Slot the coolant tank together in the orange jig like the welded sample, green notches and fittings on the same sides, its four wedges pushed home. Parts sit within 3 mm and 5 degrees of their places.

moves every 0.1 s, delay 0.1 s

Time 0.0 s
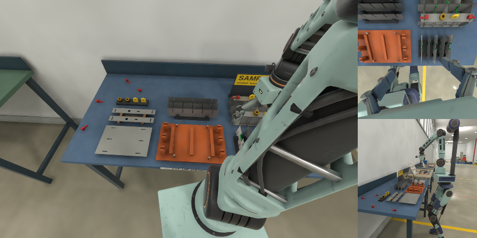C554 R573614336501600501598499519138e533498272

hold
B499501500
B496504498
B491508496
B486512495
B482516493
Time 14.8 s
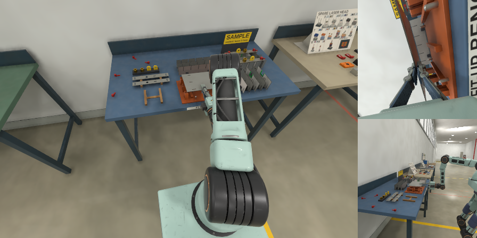C554 R541660430481499598499600501002e538574355

R502496501
R499497500
R499497500504500499500
R500497500505500499500e496509502
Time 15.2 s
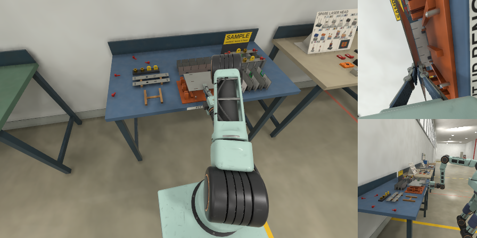C554 R542660430482498598499600502002e539575355

hold
hold
R500498499503500500500
hold
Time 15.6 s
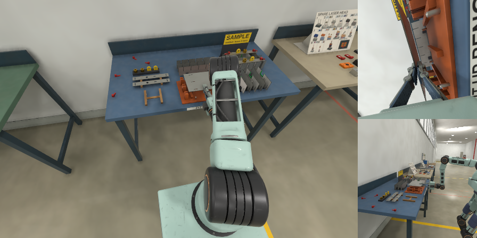C554 R542661430481496598499600503002e538577356

R500497500
hold
hold
R500502500500500499500
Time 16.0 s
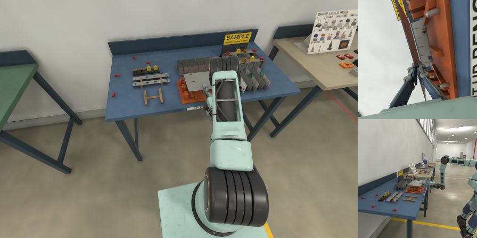C554 R542661431481496598499600504002e538577356

R501507500498500498500
R501508500499500499500
R501507500501500499500
R500508499
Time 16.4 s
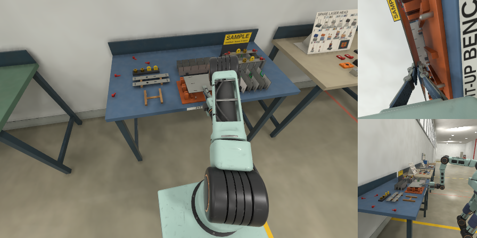C554 R543664431481502598500600498002e538577356

R500508499501500499500
R500507500500500499500
R500506500
R499505501501500500500
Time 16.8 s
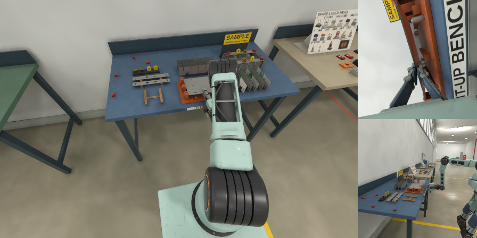C554 R543669431481505598501600495002e538579356

R499502502
R499499503
R499499503504500499500
R500500502505500500500
